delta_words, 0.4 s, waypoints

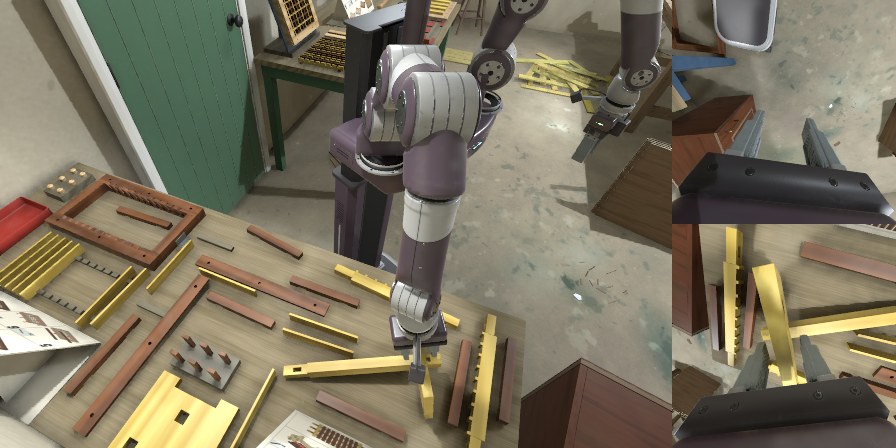R 181 693 273, 22 97 1, -97 22 -3, 44. L 690 571 776, 0 100 0, 76 0 65, 54. Base. Camera 845, 1 75 66, 100 -2 0

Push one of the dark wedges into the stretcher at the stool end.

R left 24 up 67 tipnear 2 ccw 7 close 18 L away 1 tipaway 0 B500500500
